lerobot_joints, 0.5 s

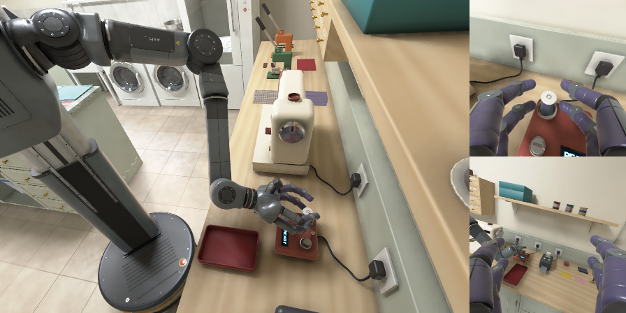R joints -16 29 11 144 -93 52 -142, 464 -47 502, 54 84 -7, 83 -51 24, 151, tips 22 -87 176, 22 87 176, -22 87 176, -22 -87 176. L joints 47 72 -96 97 -6 -73 -133, 612 604 94, 52 75 -42, 84 -53 9, 44, tips 22 32 176, 22 -31 176, -22 -32 176, -22 32 175. Torso joints 830. Camera 809 275 695, -62 34 -71, 55 83 -10
{"right_j1.pos": -15.7, "right_j2.pos": 29.2, "right_j3.pos": 11.0, "right_j4.pos": 143.5, "right_j5.pos": -92.5, "right_j6.pos": 51.6, "right_j7.pos": -141.9, "right_grip.pos": 100, "right_thumb_x.pos": 22.1, "right_thumb_y.pos": -87.4, "right_thumb_z.pos": 176.0, "right_index_x.pos": 22.1, "right_index_y.pos": 87.2, "right_index_z.pos": 176.1, "right_middle_x.pos": -22.1, "right_middle_y.pos": 87.2, "right_middle_z.pos": 176.1, "right_ring_x.pos": -22.1, "right_ring_y.pos": -87.2, "right_ring_z.pos": 176.1, "left_j1.pos": 46.7, "left_j2.pos": 72.2, "left_j3.pos": -96.0, "left_j4.pos": 96.6, "left_j5.pos": -5.8, "left_j6.pos": -73.2, "left_j7.pos": -132.7, "left_grip.pos": 29, "left_thumb_x.pos": 22.1, "left_thumb_y.pos": 31.8, "left_thumb_z.pos": 175.8, "left_index_x.pos": 22.1, "left_index_y.pos": -31.2, "left_index_z.pos": 175.8, "left_middle_x.pos": -22.1, "left_middle_y.pos": -31.9, "left_middle_z.pos": 175.7, "left_ring_x.pos": -22.1, "left_ring_y.pos": 31.6, "left_ring_z.pos": 175.5, "t1.pos": 829.9}

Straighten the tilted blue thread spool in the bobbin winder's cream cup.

{"right_j1.pos": -15.8, "right_j2.pos": 29.2, "right_j3.pos": 11.1, "right_j4.pos": 143.6, "right_j5.pos": -92.5, "right_j6.pos": 51.6, "right_j7.pos": -142.0, "right_grip.pos": 100, "right_thumb_x.pos": 22.1, "right_thumb_y.pos": -87.4, "right_thumb_z.pos": 176.0, "right_index_x.pos": 22.1, "right_index_y.pos": 87.2, "right_index_z.pos": 176.1, "right_middle_x.pos": -22.1, "right_middle_y.pos": 87.2, "right_middle_z.pos": 176.1, "right_ring_x.pos": -22.1, "right_ring_y.pos": -87.2, "right_ring_z.pos": 176.1, "left_j1.pos": 47.9, "left_j2.pos": 77.7, "left_j3.pos": -94.2, "left_j4.pos": 106.9, "left_j5.pos": -4.1, "left_j6.pos": -76.7, "left_j7.pos": -137.0, "left_grip.pos": 59, "left_thumb_x.pos": 22.1, "left_thumb_y.pos": 57.8, "left_thumb_z.pos": 175.9, "left_index_x.pos": 22.1, "left_index_y.pos": -58.1, "left_index_z.pos": 175.9, "left_middle_x.pos": -22.1, "left_middle_y.pos": -57.9, "left_middle_z.pos": 176.0, "left_ring_x.pos": -22.1, "left_ring_y.pos": 58.4, "left_ring_z.pos": 175.5, "t1.pos": 829.9}
